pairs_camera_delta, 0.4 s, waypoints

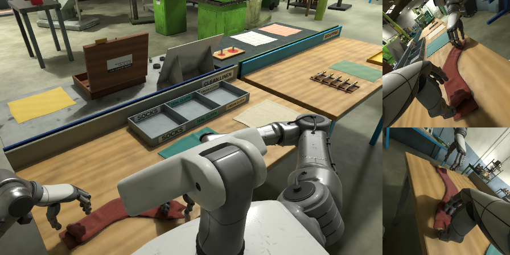R -49 271 894, -8 81 58, -99 -13 5, 50, tips 13 17 134, 25 83 135, 7 82 135, -11 84 132. L -356 271 814, 2 82 58, -71 42 -57, 69, tips 12 -8 134, 25 -93 135, 7 -94 136, -11 -94 132. Base. Camera 755, -1 -82 -58

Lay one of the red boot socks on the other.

R: position x=-12 y=+1 z=+3 rotation rx=+0.6 ry=-2.3 rz=+2.9 grip=-20 thumb thumb_x=+1 thumb_y=+5 thumb_z=+0 index index_x=+0 index_y=-9 index_z=+0 middle middle_x=+0 middle_y=-10 middle_z=+0 ring ring_x=+0 ring_y=-10 ring_z=+0 | L: position x=+0 y=+0 z=+0 grip=-1 thumb thumb_x=+0 thumb_y=+0 thumb_z=+0 index index_x=+0 index_y=+0 index_z=+1 middle middle_x=+0 middle_y=+0 middle_z=+0 ring ring_x=+0 ring_y=+1 ring_z=+0 | base forward=+0 left=+0 turn_left=+0.0
